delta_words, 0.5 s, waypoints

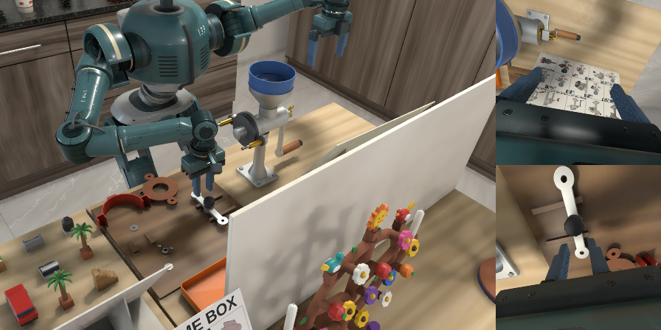R -65 826 931, 0 100 -1, -77 0 -64, 30. L 259 532 1193, 0 100 0, 77 0 64, 110. Base. Camera 1682, 4 62 78, 100 -7 0

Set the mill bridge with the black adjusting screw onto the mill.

R down 41 away 1 tipaway 0 L right 0 B500500500
